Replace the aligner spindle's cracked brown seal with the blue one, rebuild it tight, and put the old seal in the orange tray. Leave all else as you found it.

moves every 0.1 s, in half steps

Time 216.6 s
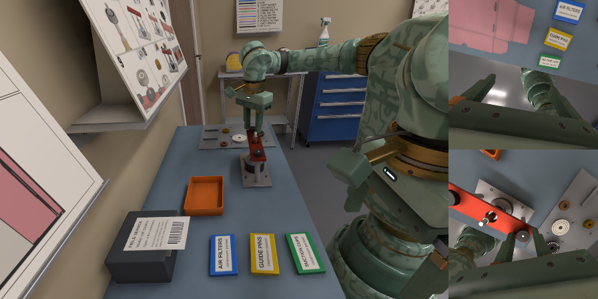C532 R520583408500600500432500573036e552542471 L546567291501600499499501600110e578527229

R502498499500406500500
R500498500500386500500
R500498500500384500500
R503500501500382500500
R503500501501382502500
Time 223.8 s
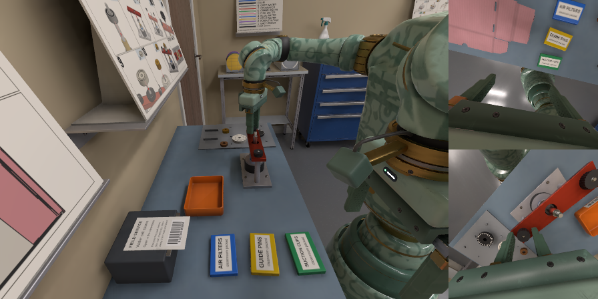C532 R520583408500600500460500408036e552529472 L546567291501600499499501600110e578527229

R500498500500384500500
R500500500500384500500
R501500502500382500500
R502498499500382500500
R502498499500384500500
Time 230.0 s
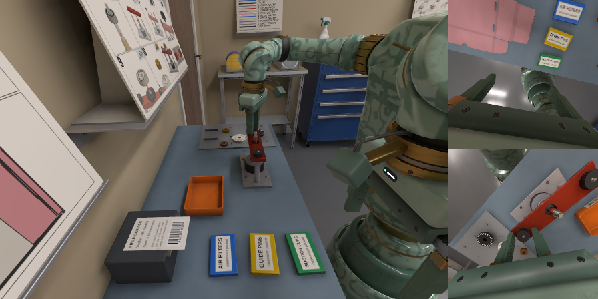C532 R520583408500600500460500408036e552529472 L546567291501600499499501600110e578527229

R501500502500384500500
R502498499500382500500
R502498499501382502500
R500498500501384502500
R500498500500384500500
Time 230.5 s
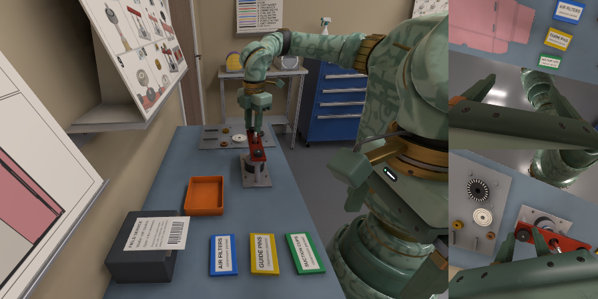C532 R520583408500600500563500422036e553524472 L546567291501600499499501600110e578527229

R500498500502382499500
R502500499502382499500
R502500499500382500500
R502498499500382500500
R501498502500382500500
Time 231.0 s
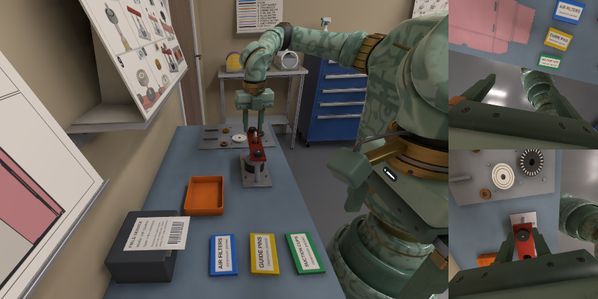C532 R520583408500600500598500520036e553519472 L546567291501600499499501600110e578527229

R500500500502382499500
R500498500502382499500
R502498499500382500500
R501498502500382500500
R501500502502382499500e500480496
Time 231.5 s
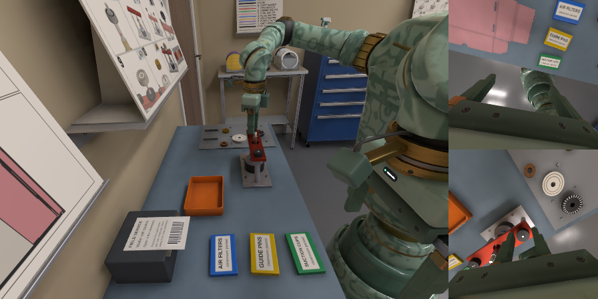C532 R520583408500600500527500596036e553515471 L546567291501600499499501600110e578527229

R500500500502390499484
R501498497500432500500
R500496500500476500500
hold
R500496500500500500493
R500496500501500502504
hold
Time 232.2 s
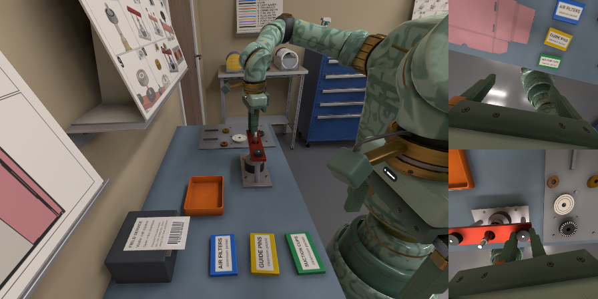C532 R520584408500600500485500599025e553513470 L546567291501600499499501600110e578528229

hold
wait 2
R500496500500548500500
R500496500500598500500
R500496500498618501500
R500496500498618501500
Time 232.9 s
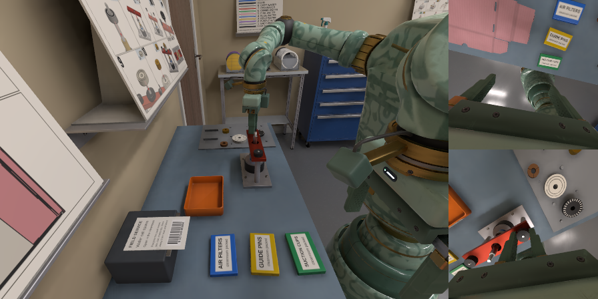C532 R520584408500600500540500591025e553515471 L546567291501600499499501600110e578528229

R500496500498618501500
R501496502498618501500
R501496502498618501500
R501496502499618503500
R501496502501618502500
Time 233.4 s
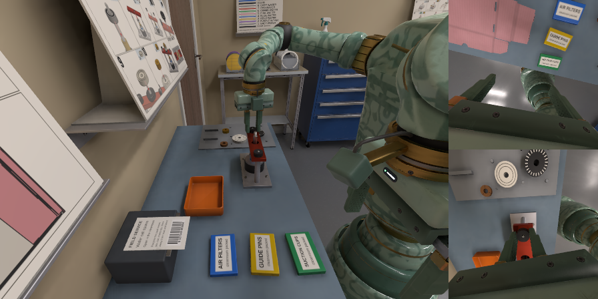C532 R520584408500600500600500506025e553520472 L546567291501600499499501600110e578528229

R501496502500618500500
R501496502498618501500
R503496501498618501500e503510503
R503496501500618500500
R503498501500618500500
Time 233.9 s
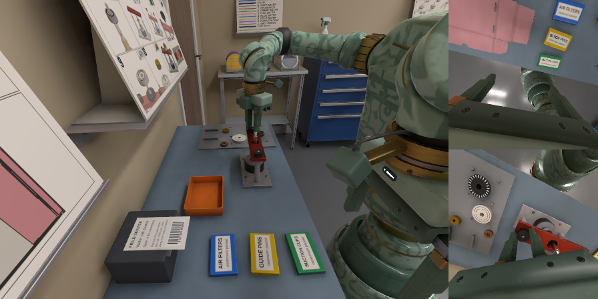C532 R520584408500600500551500414025e553524472 L546567291500600499499501600110e578527229

R503496501500618500500
R503496501500618500500
R503496501498616501500
R503498501498616501500
R503498501498618501500
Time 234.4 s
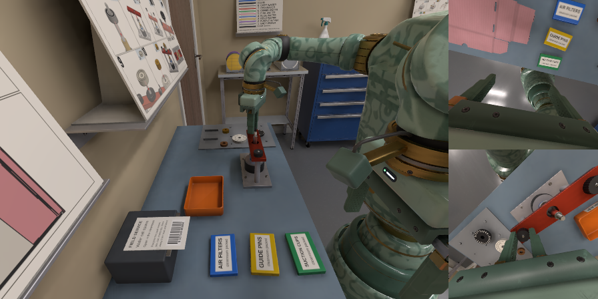C532 R520584408500600500447500415025e552529472 L546567291501600499499501600110e578527229

R502498499498618501500
R502498499498618501500
R502498499498618501500
R502498499498618501500
R502498499498618501500
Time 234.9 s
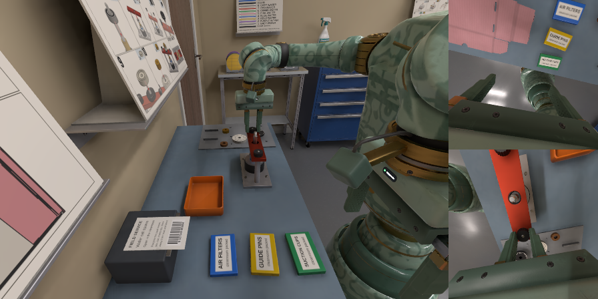C532 R520584408500600501400500509025e552536472 L546567291501600499499501600110e578527229

R502498499498618501500
R502498499498610501515
R502498499498568501511
R502498499498524501500
hold
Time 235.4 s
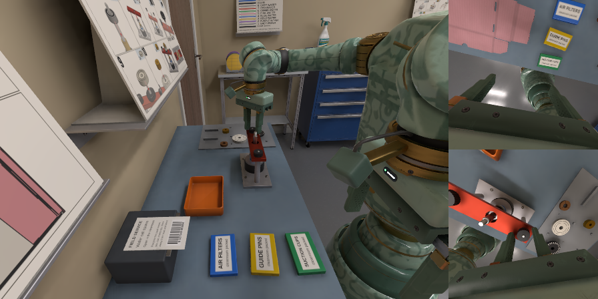C532 R520583408500600500433500574036e552541471 L546567291501600499499501600110e578527229

R501500502500492500500
R501500502500450500500
R500500500500406500500
R502498499500386500500
R502498499503382501500
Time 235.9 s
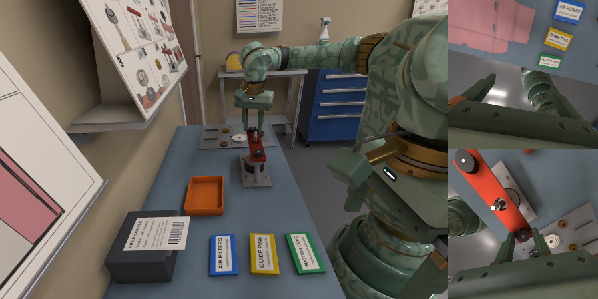C532 R520584408500600500404500526036e552537472 L546567291501600499499501600110e578527229

R500498500503382501500
R500498500500382500500
R500498500500382500500
R503498501500382500500
R502498499500382500500
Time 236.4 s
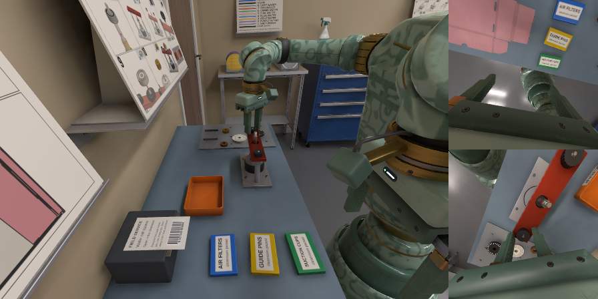C532 R520583408500600500433500426036e552531472 L546567291501600499499501600110e578527229

R500498500500382500500
R500500500503384501500
R500500500501384502500
R502498499500384500500
R503498501500384500500
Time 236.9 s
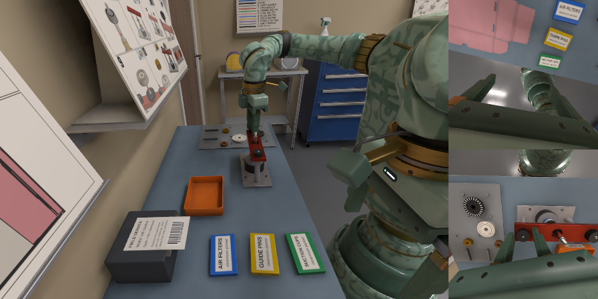C532 R520584408500600500534500406036e553525472 L546567291501600499499501600110e578527229

R501498502502382499500
R500498500502382499500
R500498500500382500500
R502500499500382500500
R502498499500382500500
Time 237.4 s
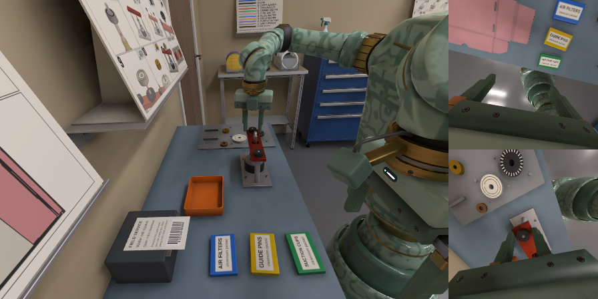C532 R520584408500600500599500488036e553520472 L546567291501600499499501600110e578527229

R500498500500382500500
R500498500502382499500
R500498500502382499500
R502500499500382500500e500480494
R503500501500384500500
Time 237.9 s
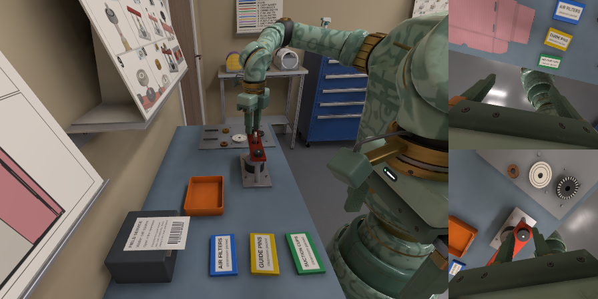C532 R520584408500600500556500583036e553515471 L546567291500600499499501600110e578527229

R501498502502384499500
R500498500502390499464
R502498499500430500500
hold
R500498500500496500500
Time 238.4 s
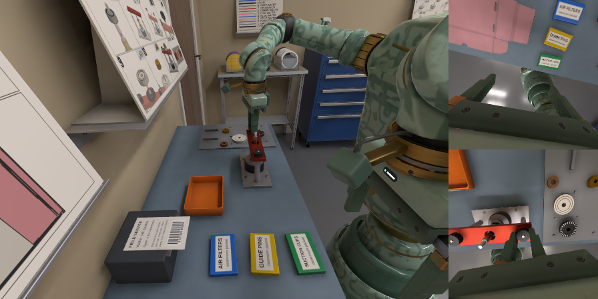C532 R520584408500600500485500599024e553513470 L546567291501600499499501600110e578528229

hold
hold
hold
R500498500500546500500
R500498500500592500500
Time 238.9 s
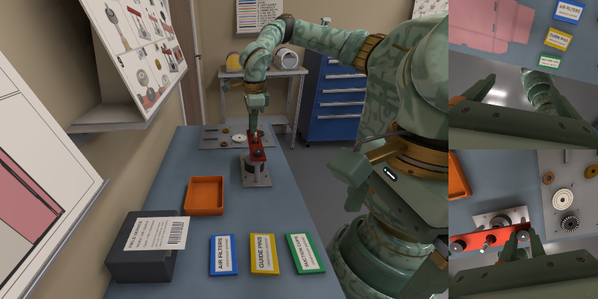C532 R520584408500600500507500600024e553513470 L546567291501600499499501600110e578528229

R500498500500608500500
R500498500498608501500
R501498502498610501500
R501498502498610501500
R500498500498610501500
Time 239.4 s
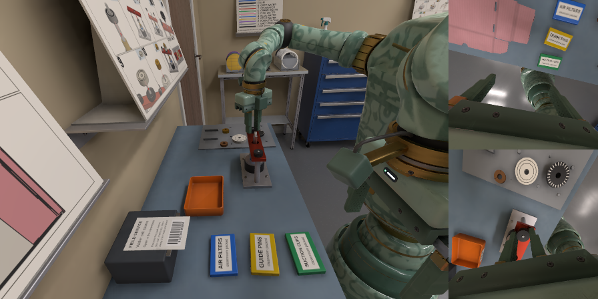C532 R520584408500600500589500546024e553517471 L546567291501600499499501600110e578528229

R500498500498610501500
R500498500498608501500
R501498502500608500500
R503498501500610500500
R503498501499610503500e500512500
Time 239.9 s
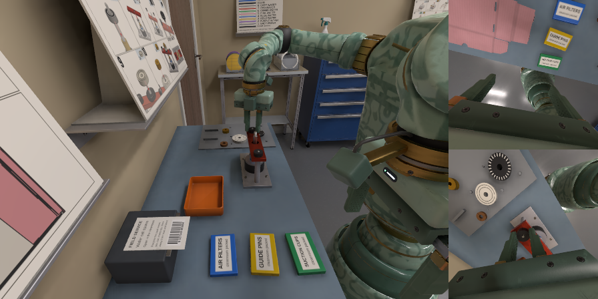C532 R520584408500600500586500449024e552522472 L546567291501600499499501600110e578528229

R503498501499610503500
R503498501500610500500
R503498501500608500500
R503498501500608500500
R503498501500608500500
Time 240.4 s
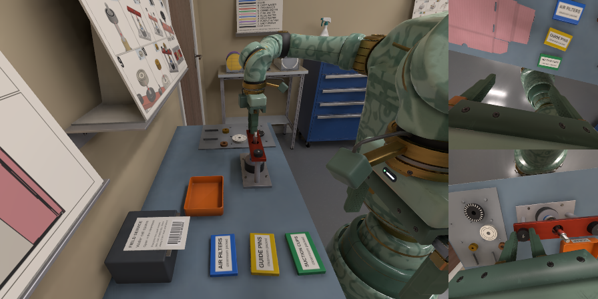C532 R520584408500600500502500400024e552526472 L546567291501600499499501600110e578527229

R503498501498606501500
R503498501498598501500
R503498501498590501500
R502498499498584501500
R502498499498584501500
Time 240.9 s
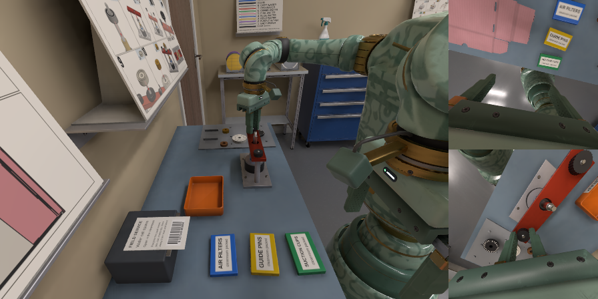C532 R520584408499600500427500431026e552531472 L546567291501600499499501600110e578527229

R501498502499584498500
R501498502499578498500
R503500501500548500500
hold
R502500499500506500500
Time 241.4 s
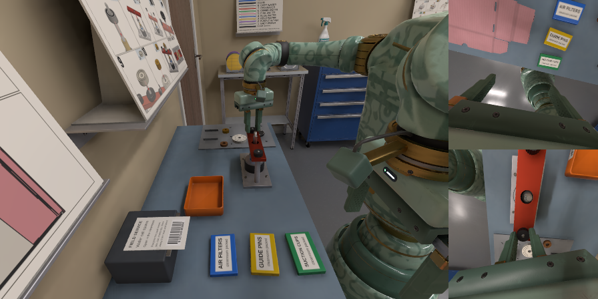C532 R520584408500600500405500469025e552534472 L546567291501600499499501600110e578527229

hold
R502500499500504500515
R502500499500502500511
R502500499500502500500
hold
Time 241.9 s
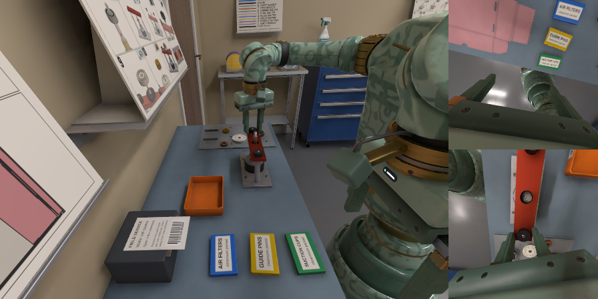C532 R520584408500600500405500470036e552534472 L546567291501600499499501600110e578527229

R501498502
R500492500
R500484500
R502476499
R503470501500492500505
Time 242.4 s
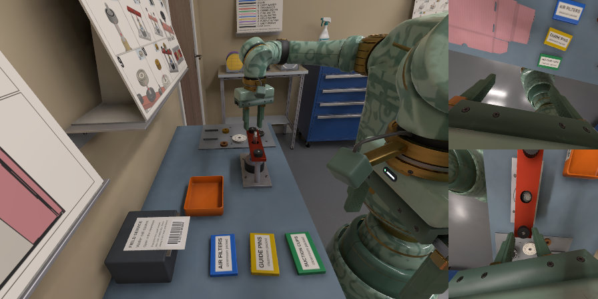C532 R520580408500600500405500470036e552532472 L546567291501600499499501600110e578527229

R502468506500452500500
R503470514500408500505
R508480527500386500500
R514490540502382499505
R515502550502380499500
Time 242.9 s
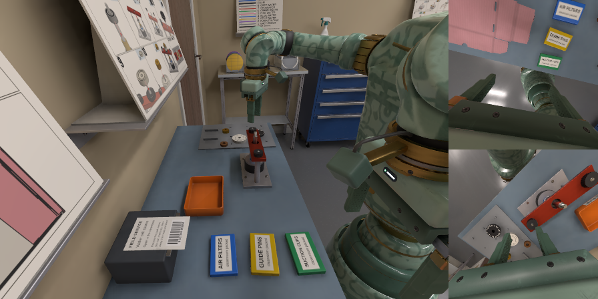C532 R522575415500600500464500407051e556525476 L546567291501600499499501600110e578527229

R515512550500380500505
R515520548500382500500
R515522548500382500505e542488531
R514524546502382499500e538492526
R513526544501382502505
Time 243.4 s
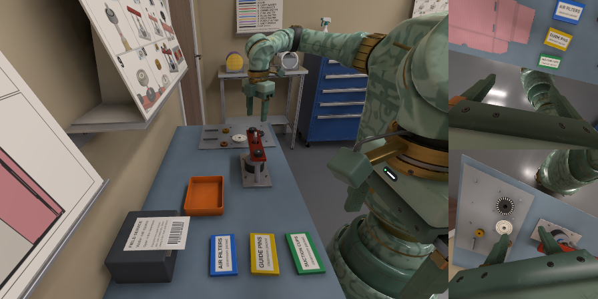C532 R526581427500600500567500426066e567523485 L546567291501600499499501600110e578527229

R512530542501382502500
R512532542502382499500
R512534541502382499500
R511536539500382500500
R510538535500382500500
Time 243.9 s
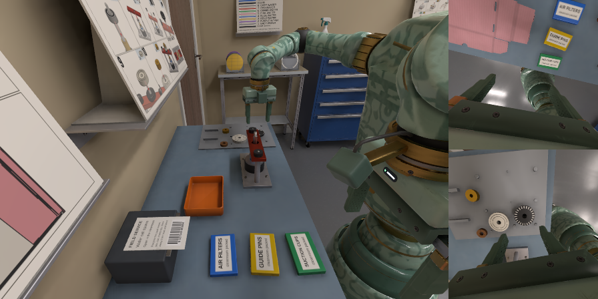C532 R529590438500600499597500526066e577525491 L546567291501600499499501600110e578527229

R509540529503384501504
R506536521503384501500e510500504
R505530513502382499500
R503520507502384499497
R501512504500394500500
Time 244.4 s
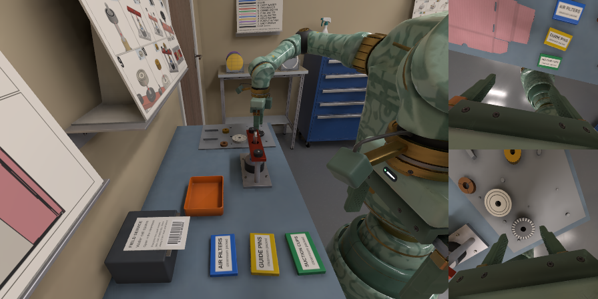C532 R530598442500600500523500597067e580526492 L546567291501600499499501600110e578527229

R500506500500432500500
R500502500500472500500
hold
hold
hold
R502520499
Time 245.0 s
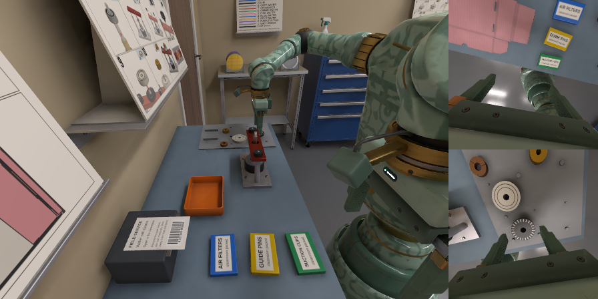C532 R530599443500600500502500600067e580526492 L546567291501600499499501600110e578527229

R502538499502500499500
R500540500
R500530500
R500520500
R500512500
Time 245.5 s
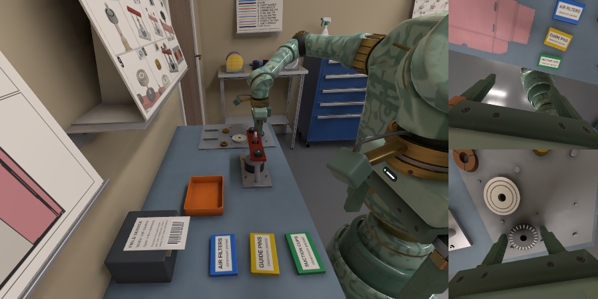C532 R530608442501600501502499600067e577529491 L546567291501600499499501600110e578527229

R500504500
R502502499501500502477
hold
hold
hold
R500496500
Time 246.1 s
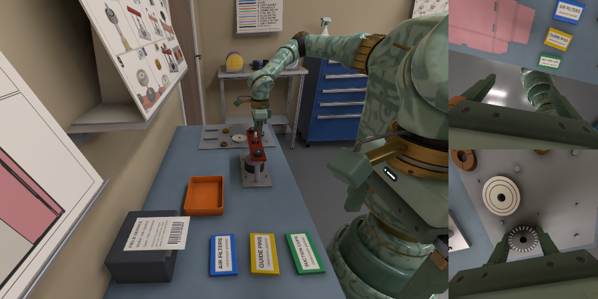C532 R530609442500600501502499600053e577529491 L546567291501600499499501600110e578527229

R500486500
R499470498498502501500
R500448489498520501500
R497428477500544500500e491472493
R492412452499564498500
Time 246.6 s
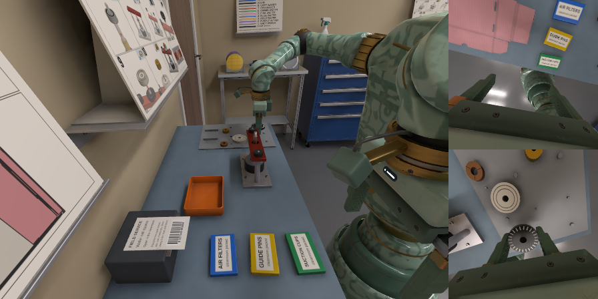C532 R530598440499600500518500598053e578525491 L546567291501600499499501600110e578527229

R488404425499574498500
R485408407500580500500
R481412398500584500500
R481420391498586501500
R481428387498584501500
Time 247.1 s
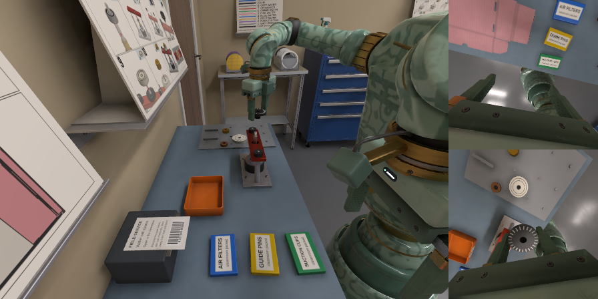C532 R525574416500600501580499560053e560515478 L546567291501600499499501600110e578527229

R481442387498580501500
R481458393496572501500
R486488415496560501500
R490514442498546501500
R493524471498526501500
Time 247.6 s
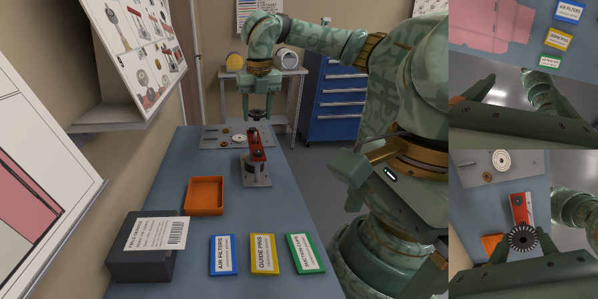C532 R521567391500600501600500503053e545512459 L546567291501600499499501600110e578527229

R496522491
R500512500
hold
hold
hold
R501500502
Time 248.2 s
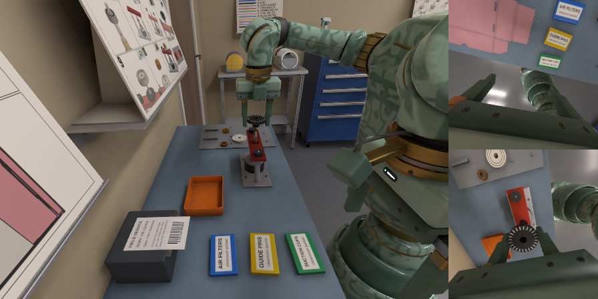C532 R520570390500600500600500499053e544515458 L546567291501600499499501600110e578527229

R500504500
R502508499
R502510499
R500510500
R500512500
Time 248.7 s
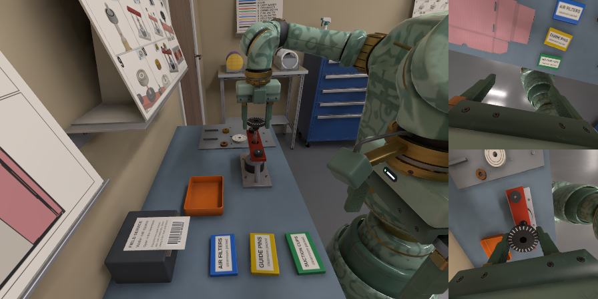C532 R520572390500600500600500499053e544516458 L546567291501600499499501600110e578527229

R500512500
R502510499
R502510499
R501510502
R501510502
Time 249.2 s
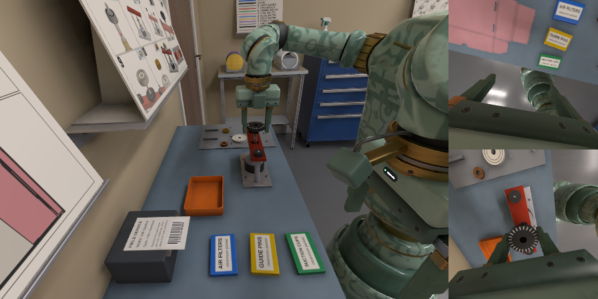C532 R520575390500600500600500499053e543518458 L546567291501600499499501600110e578527229

R502510499
R502512499
R500512500
R501512502
R501510502
